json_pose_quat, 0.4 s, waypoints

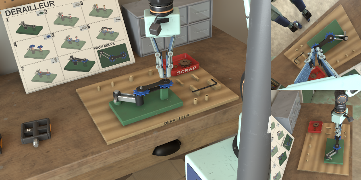R 437 38 1011, 0 0 -100, 40 91 0, 7. Base. Camera -425 452 1555, 79 -29 -53, -40 -91 -9
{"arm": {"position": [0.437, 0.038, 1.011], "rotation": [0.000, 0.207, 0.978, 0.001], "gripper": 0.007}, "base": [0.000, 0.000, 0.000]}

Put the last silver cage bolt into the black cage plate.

{"arm": {"position": [0.438, 0.037, 1.005], "gripper": 0.000}}
